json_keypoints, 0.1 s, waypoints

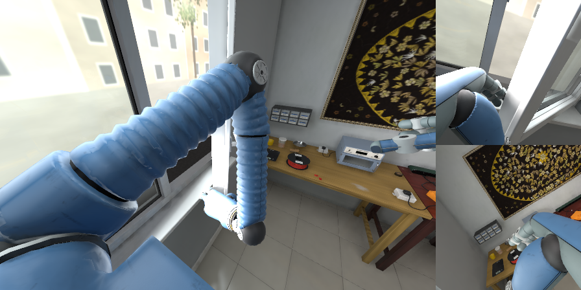R 580 -145 1478, 41 78 -47, 89 -46 2, 154, tips 26 -17 196, 37 167 198, 7 168 200, -22 168 194. L 545 294 1039, 73 18 -66, 23 -97 -1, 147, tips 26 11 198, 42 -161 200, 11 -162 199, -18 -65 106. Camera 96 46 1627, 73 47 -49, 54 -84 0
{"right": {"points": [530.5, -239.1, 1533.8, 502.8, -105.4, 1476.3, 657.1, -185.0, 1479.3], "thumb": [26.4, -17.4, 196.4], "index": [37.1, 167.1, 198.5], "middle": [7.0, 167.9, 199.6], "ring": [-22.1, 168.4, 193.7]}, "left": {"points": [457.4, 272.1, 1117.9, 564.5, 212.6, 1038.0, 525.5, 375.2, 1039.7], "thumb": [26.5, 11.5, 197.9], "index": [41.6, -161.4, 199.6], "middle": [11.4, -161.7, 199.5], "ring": [-18.3, -64.7, 106.0]}}

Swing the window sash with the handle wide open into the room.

{"right": {"points": [530.5, -239.0, 1533.7, 502.8, -105.4, 1476.1, 657.1, -184.8, 1479.4], "thumb": [26.3, -17.3, 196.4]}, "left": {"points": [470.7, 238.0, 1116.1, 574.9, 172.1, 1037.6, 545.5, 336.5, 1038.1], "thumb": [26.1, 10.9, 197.9], "index": [41.5, -159.8, 200.0], "middle": [11.3, -161.9, 199.5], "ring": [-18.3, -64.3, 105.5]}}
